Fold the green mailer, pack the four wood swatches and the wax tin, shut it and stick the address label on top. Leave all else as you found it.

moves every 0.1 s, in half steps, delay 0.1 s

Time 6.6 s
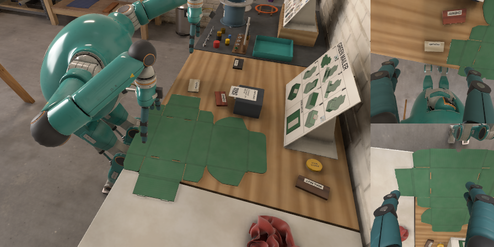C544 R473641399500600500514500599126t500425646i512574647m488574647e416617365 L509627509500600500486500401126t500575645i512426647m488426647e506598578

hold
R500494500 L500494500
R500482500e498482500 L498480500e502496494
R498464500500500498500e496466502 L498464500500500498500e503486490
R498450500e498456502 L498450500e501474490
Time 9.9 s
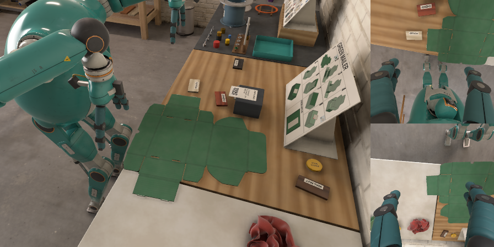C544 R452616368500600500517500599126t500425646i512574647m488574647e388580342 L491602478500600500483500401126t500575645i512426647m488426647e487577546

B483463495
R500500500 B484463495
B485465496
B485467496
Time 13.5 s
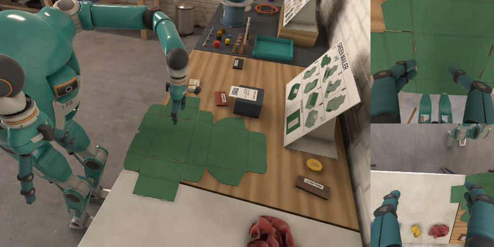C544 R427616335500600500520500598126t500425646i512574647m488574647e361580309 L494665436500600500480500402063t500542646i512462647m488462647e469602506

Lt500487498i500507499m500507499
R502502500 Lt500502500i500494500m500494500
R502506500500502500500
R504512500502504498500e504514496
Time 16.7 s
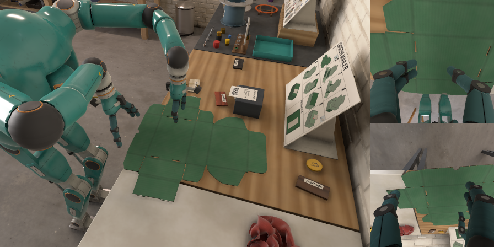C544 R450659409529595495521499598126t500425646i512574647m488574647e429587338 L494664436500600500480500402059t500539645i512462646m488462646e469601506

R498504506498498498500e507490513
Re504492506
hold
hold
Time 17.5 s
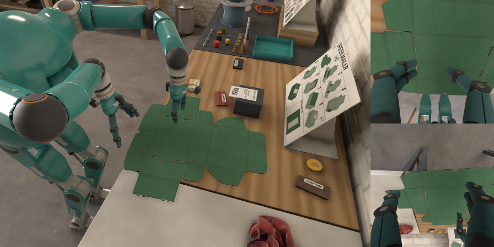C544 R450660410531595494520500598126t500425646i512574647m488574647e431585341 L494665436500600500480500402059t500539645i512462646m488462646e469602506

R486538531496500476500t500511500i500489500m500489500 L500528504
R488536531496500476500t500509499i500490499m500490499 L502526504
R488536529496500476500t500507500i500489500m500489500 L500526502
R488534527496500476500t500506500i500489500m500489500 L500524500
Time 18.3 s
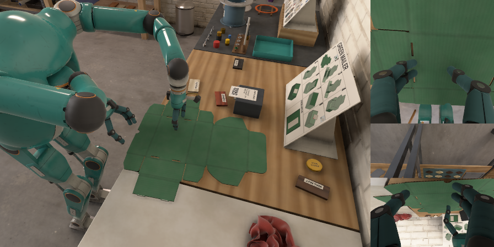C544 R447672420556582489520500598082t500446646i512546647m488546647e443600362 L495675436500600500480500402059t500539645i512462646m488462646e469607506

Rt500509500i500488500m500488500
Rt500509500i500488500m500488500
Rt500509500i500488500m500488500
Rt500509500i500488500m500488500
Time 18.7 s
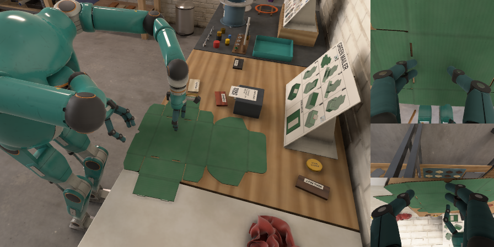C544 R447672420556582489520500598059t500456646i512532647m488532647e443600362 L494675436500600500480500402059t500539645i512462646m488462646e469607506

Rt500512500i500489500m500489500
Rt500512500i500494500m500494500
Rt500512500i500496500m500496500
Rt500507499
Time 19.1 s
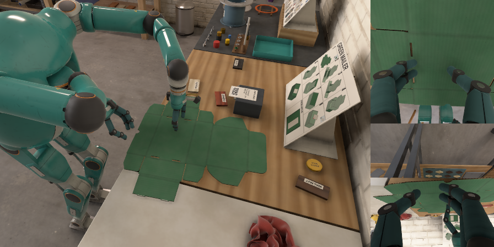C544 R447672420556582489520500598034t500470646i512521647m488521647e443600362 L494675436500600500480500402059t500539645i512462646m488462646e469607506

Rt500509498i500492498m500492498
Rt500505500i500499500m500499500
Rt500507498i500495498m500495498
Rt500502501i500503501m500503501
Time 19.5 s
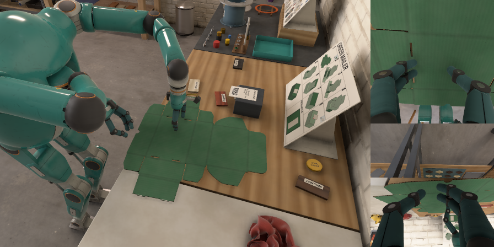C544 R447672420556582489520500598021t500478645i512517646m488517646e443600362 L494675436500600500480500402059t500539645i512462646m488462646e469607506

hold
Rt500499501i500503501m500503501
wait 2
L502500500
R504500500 L504500500 B498500500
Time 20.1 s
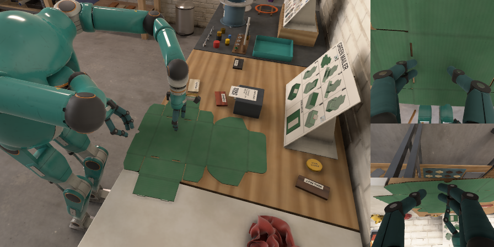C544 R447672420556582489520500598022t500480645i512519647m488519647e443600362 L494675436500600500480500402059t500539645i512462646m488462646e469607506

R510500499 L510500499 B495500500
R514500497 L514498497 B492500500
R516500497 L516498495 B490500500
R520500495 L520500495 B488500500
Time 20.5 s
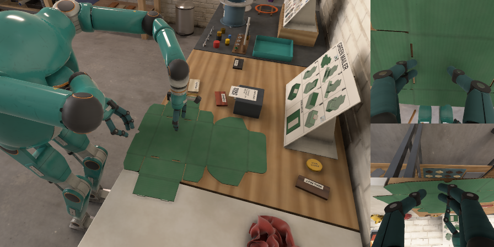C544 R447672420556582489520500598022t500480645i512519647m488519647e440599361 L495675436500600500480500402059t500539645i512462646m488462646e467608505

R524498496 L524500496 B487500500
R528498496 L528500496 B486500500
R528500494e493486487 L528500494 B485500499
R526500494 L528500494 B485500499
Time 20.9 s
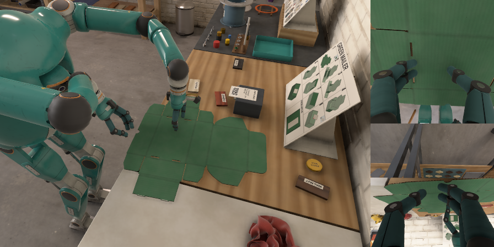C544 R447672420556582489520500598022t500480645i512519647m488519647e434598359 L494675436500600500480500402059t500539645i512462646m488462646e462608503

R528500496 L526498494 B485500500
R526504496 L526502496 B486500500
R524500496 L524500496 B487500500
R520498495 L520500495 B489500500
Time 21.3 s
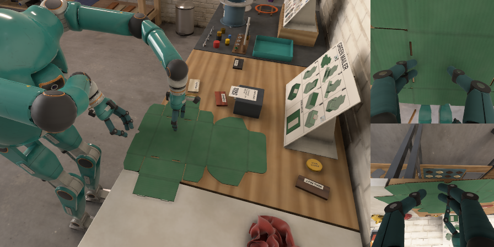C544 R446672420556582489520500598022t500480645i512519647m488519647e426596358 L494675436500600500480500402059t500539645i512462646m488462646e455608499

R516500497 L516500497 B491500500
R512500497 L512500497 B494500500
R508500497 L508500499 B496500500
hold
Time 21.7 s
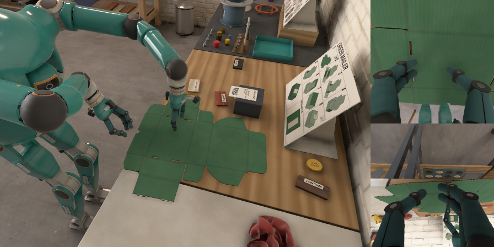C544 R445672420556582489520500598022t500480645i512519647m488519647e422596358 L493675436500600500480500402059t500539645i512462646m488462646e451608497

R502500500 L502500500
hold
hold
hold
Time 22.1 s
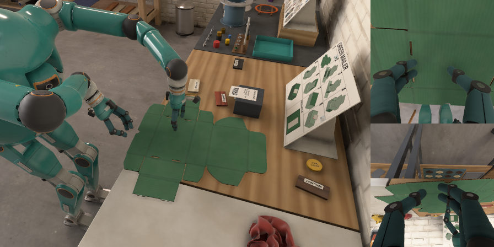C544 R446672420556582489520500598022t500480645i512519647m488519647e421595358 L494675436500600500480500402059t500539645i512462646m488462646e451608496

R500502500
R498512502498500496500 L502504500
R498522506498500494500t500504500i500497500m500497500 L502508498
R495526508499500492500t500505499i500496499m500496499 L502512498
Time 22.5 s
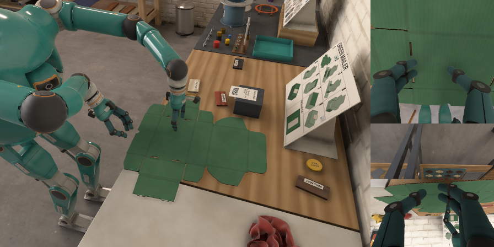C544 R446674420557581488520500598022t500480645i512519647m488519647e422596358 L494676436500600500480500402059t500539645i512462646m488462646e451608496

R495528508499500492500t500503500i500497500m500497500 L504510498
R496528506499498492500t500504500i500495500m500495500 L504508500
R496528506499498492500t500506498i500495499m500495499 L502504502
R496528506499500490500t500502500i500497500m500497500 L500504502
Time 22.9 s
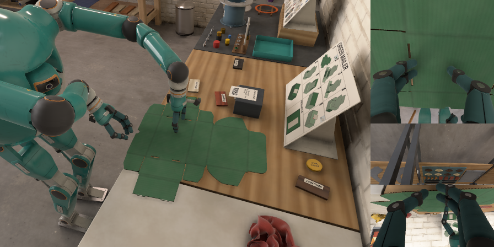C544 R445680421562578488520500598012t500485645i512514647m488514647e423602362 L495678436500600500480500402059t500539645i512462646m488462646e450609495

R496528506499500492500t500504500i500495500m500495500 L500504500
R498518504498500494500t500502501 L500504498
Rt500503501i500495500m500495500 L500504498
R500500502500500500500t500504500i500495500m500495500
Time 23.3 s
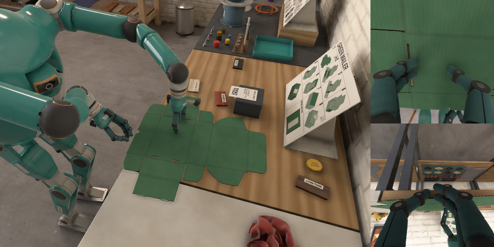C544 R444684422566574487520500598003t500489645i512509647m488509647e424608365 L495678436500600500480500402059t500539645i512462646m488462646e450610495

Rt500504500i500495500m500495500
Ri500498500m500498500
R500500500t500511495i500491496m500491496
Rt500521488i500484491m500484491
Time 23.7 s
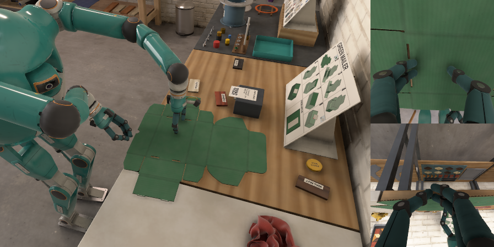C544 R444684423566574487520500598000t500493645i512505647m488505647e424608365 L494679436500600500480500402059t500539645i512462646m488462646e450610495

R506506498t500526483i500479488m500479488 L498502500
R510512497
R512514497t500521486i500482490m500482490 L500504502
R514512497
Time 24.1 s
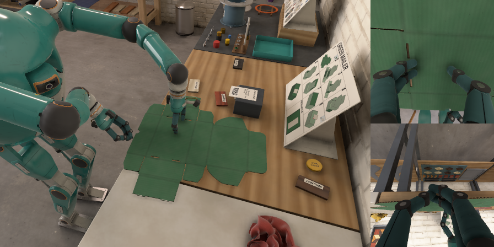C544 R446686422566574487520500598000t500499642i512501644m488501644e424609365 L494679436500600500480500402059t500539645i512462646m488462646e450610495

R514514495e500500500 L500504500
R514516495
R512516497
R510516499 L502500500
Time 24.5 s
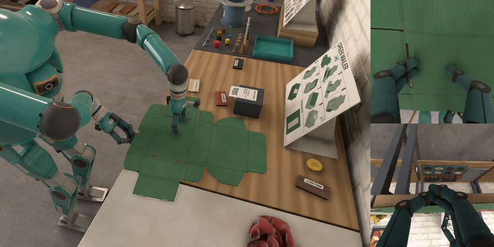C544 R449689421566574487520500598000t500499642i512501644m488501644e424610365 L494680436500600500480500402059t500539645i512462646m488462646e450610495

R506510498
R502504500
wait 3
L500502500
L500504500
hold
L500506500
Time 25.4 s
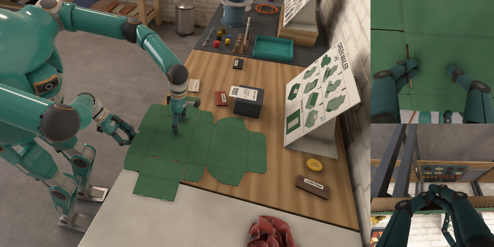C544 R450691421566574487520500598000t500499642i512501644m488501644e423611365 L494680436500600500480500402060t500539645i512462646m488462646e450610495

hold
L498506500i500500501m500500501
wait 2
R504498498
R506496496 L500508500
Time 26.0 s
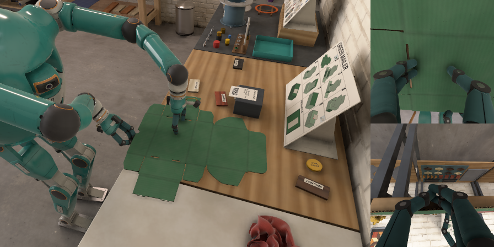C544 R450691421566574487520500598000t500499642i512501644m488501644e423611365 L494680436501600500480500402060t500539645i512462647m488462647e450610495

R506490496
R504482498
R506476500
R510474501
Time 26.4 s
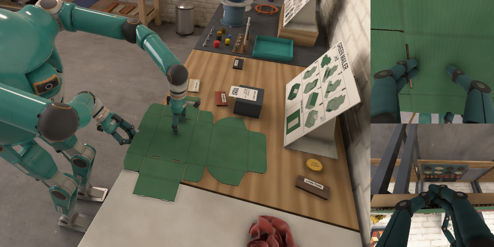C544 R451688421566574487520500598000t500499642i512501644m488501644e423609364 L494680436500600500480501402060t500539645i512462647m488462647e450610494

R510474501
R512472499
R516470499 Lt500501500
R520470497e498470494
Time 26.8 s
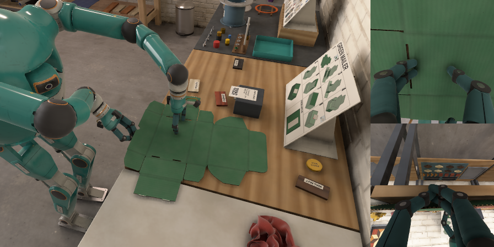C544 R452683420566574487519500598000t500499642i512501644m488500644e423606363 L495679436501600500480500402060t500539645i512462647m488462646e450610494

R522474497e498472496
R524474498
R522474497
R522472495
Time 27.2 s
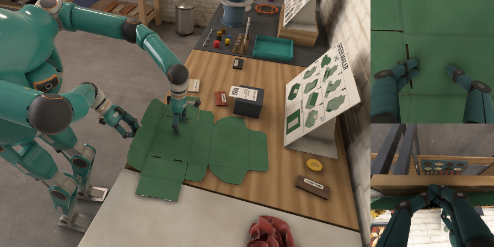C544 R456678420566574487519500598000t500499642i512501644m488500644e423600361 L495679436501600500480500402060t500539645i512462647m488462646e450610494

R522478497
R522484499 Lt500500501m500499501
R524486498 Li500500499
R524484498
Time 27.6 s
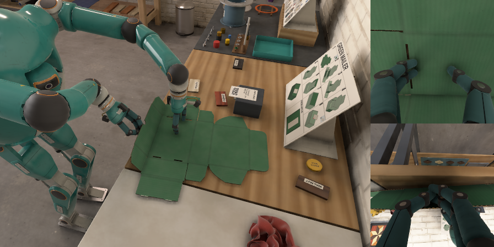C544 R459674419565574487520500598000t500499642i512501644m488500644e422597360 L495679436501600500480500402060t500539646i512462647m488462647e450610494

R526486498
R528488500
R524492498
R524492496 Li500500501
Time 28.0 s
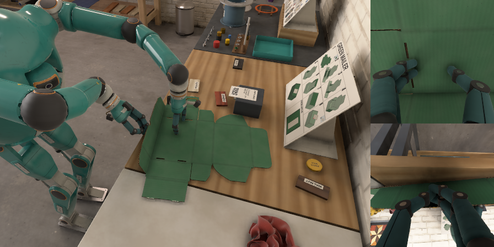C544 R464672418565575487520500598000t500499642i512501644m488499644e422595359 L495679435500600500480500402060t500539646i512462646m488463647e450610494

R522494495
R520498497 Lm500498500
R518498497 Lt500500499
R516498497 Lm500497500
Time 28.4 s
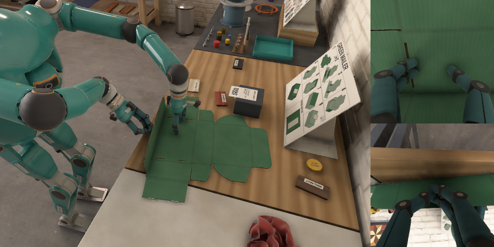C544 R467671418565575487520500598000t500499642i512501644m488499644e421595359 L495680435501600500480500402060t500540646i512462647m488463647e450610494

hold
hold
hold
L496512502
L496514502i500499500
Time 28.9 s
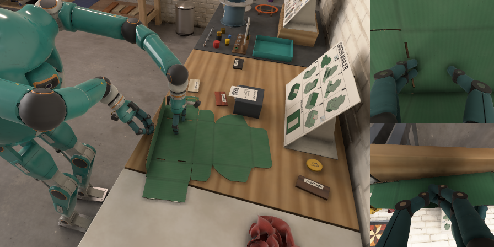C544 R468671417565574487520500598000t500499642i512501644m488499644e421595358 L495680435501600500480500402060t500539645i512462647m488462646e450610494

R506500500 L498516502
R506500498 L498520502
R505500488e496492494 L498522502
R505500480 Lm500498501
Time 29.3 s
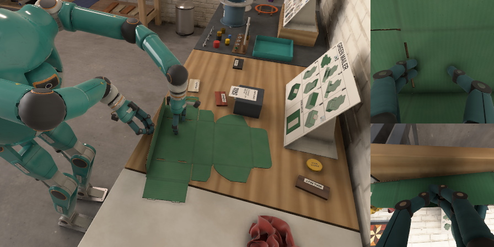C544 R468671417566574487520500598000t500499642i512501644m488499644e421595358 L495680435501600500480501402060t500539645i512462646m488462646e450610494

R509500481 L498522504t500500501
R515502489
R520504493
R520504495 Lm500498502
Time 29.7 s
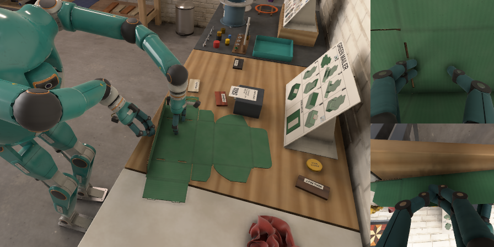C544 R470671415566574487519500598000t500499642i512501644m488499644e420594356 L495680435501600500480500402060t500539645i512462646m488461646e450610494

R518502495
R516502495
R516502495 Lm500498502
R516504497 L498524504i500500501
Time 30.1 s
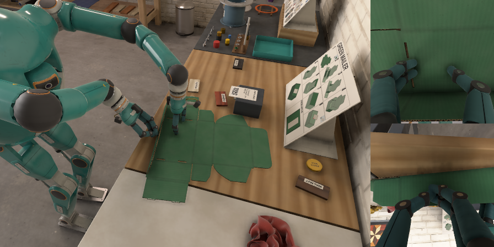C544 R472671414566574487519500598000t500499642i512501644m488499644e420594357 L495680435501600500480500402060t500539646i512462646m488462646e450610494

hold
hold
hold
R496500500 Lm500498501
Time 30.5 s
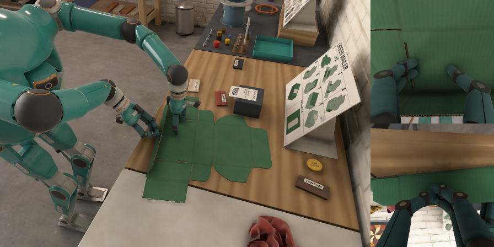C544 R473671414566574487520500598000t500499642i512501644m488499644e420594357 L495680435501600500480501402060t500539646i512462647m488462647e450610494

R486498501
R480500503
R478502503
R476506504 Li500499500
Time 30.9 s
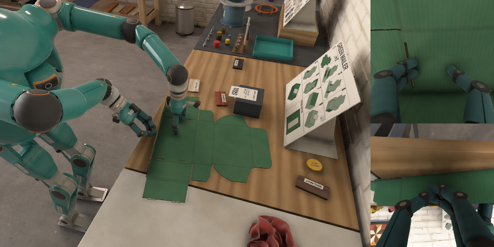C544 R470671414566574487520500598000t500499642i512501644m488499644e420594356 L495680435501600500480501402060t500539646i512462647m488462647e450610494

R476508504
R480510503
R484510501e504502504
R492508501e502498504
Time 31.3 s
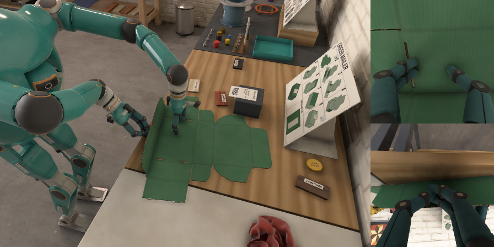C544 R464672415566574487520500598000t500499642i512501644m488499644e420595356 L495680435501600500480500402060t500539646i512462646m488462646e450610494

R498504502e502500502
hold
Lm500499502
Li500499501
